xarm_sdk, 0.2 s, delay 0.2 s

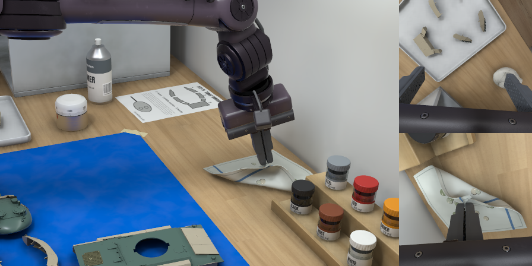R 497 -748 56, 28 -15 -95, -48 83 -28, 1. L 506 -78 191, 0 0 -100, 0 100 0, 110. Camera -462 -957 581, 85 29 -45, 34 -94 3
right.set_servo_cartesian([497.2, -747.6, 56.1, -163.8, 9.0, -147.2])
right.set_gripper_position(7)
left.set_servo_cartesian([506.5, -78.4, 190.9, 179.9, -0.1, 180.0])
left.set_gripper_position(850)

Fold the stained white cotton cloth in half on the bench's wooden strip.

right.set_servo_cartesian([499.4, -745.0, 55.1, -163.1, 6.5, -145.1])
right.set_gripper_position(2)
left.set_servo_cartesian([505.5, -78.8, 190.9, 179.9, -0.1, 180.0])
